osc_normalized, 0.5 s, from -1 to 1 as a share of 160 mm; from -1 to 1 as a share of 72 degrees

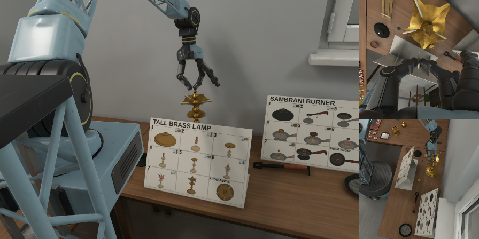R 769 -118 353, -18 -7 -98, 36 -93 0, 0, tips 0 -13 176, 30 106 171, 0 10 178, -30 106 171. Camera -279 -336 805, 83 23 -50, 22 -97 -7

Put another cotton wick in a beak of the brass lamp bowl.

[0.054, -0.063, -0.347, -0.007, 0.016, -0.056, 1.00, 0.000, 0.000, 0.000, 0.000, 0.000, 0.000, 0.000, 0.000, 0.000, 0.000, 0.000, 0.000]
